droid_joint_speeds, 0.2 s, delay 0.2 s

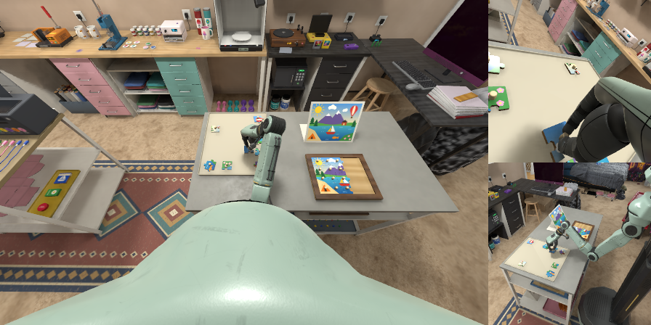R joints 14 22 103 28 -99 -42, 640 -36 72, 0 0 -100, 78 63 0, 0, tips 19 44 148, 22 68 150, 8 52 79, -14 49 71. Torso joints 586. Base. Head 0 57. Camera 100 -17 754, 54 1 -84, 0 -100 -1

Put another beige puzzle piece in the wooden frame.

[0.38, -0.10, 0.22, -0.08, -0.03, 0.15, 1.00, 0.000, 0.000, 0.000, 0.000, 0.000, 0.000, 0.000, 0.000, 0.000, 0.000, 0.000, 0.000, 0.000, 0.000, 0.000, 0.00, 0.00, 0.00]
